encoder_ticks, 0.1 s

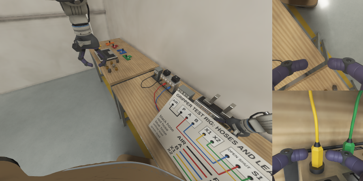R joints 64 75 -83 100 -55 -5 72, 369 -430 899, 23 20 -95, 74 60 30, 26, tips 0 -22 130, 0 21 130. L joints 137 12 -141 71 -71 54 53, 462 271 1202, 0 0 -100, -12 99 0, 28, tips 0 23 130, 0 -22 131. Torso joints 585. Base. Camera 96 10 1454, 67 11 -73, 15 -99 0
2771,2897,1106,3190,1417,1993,2870,26,0,-22,130,0,21,130,3605,2187,445,2852,1235,2667,2655,28,0,23,130,0,-22,131,585,0,0,2048

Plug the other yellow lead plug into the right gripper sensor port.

2779,2902,1112,3198,1404,1995,2876,26,0,-22,130,0,22,130,3605,2187,445,2852,1235,2667,2655,28,0,23,130,0,-22,131,585,0,0,2048
